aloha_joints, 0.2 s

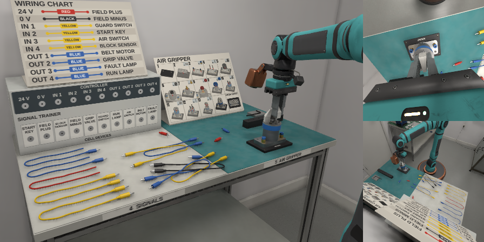R joints 3 -8 109 1 80 -25, 569 -26 135, 0 1 -100, -37 93 1, 17. Base. Camera -397 497 485, 92 -17 -35, -17 -98 2
[0.056, -0.144, 1.895, 0.010, 1.390, -0.440, 0.16, 0.000, 0.000, 0.000]

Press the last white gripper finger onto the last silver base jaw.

[0.060, -0.141, 1.906, 0.003, 1.370, -0.433, 0.08, 0.000, 0.000, 0.000]
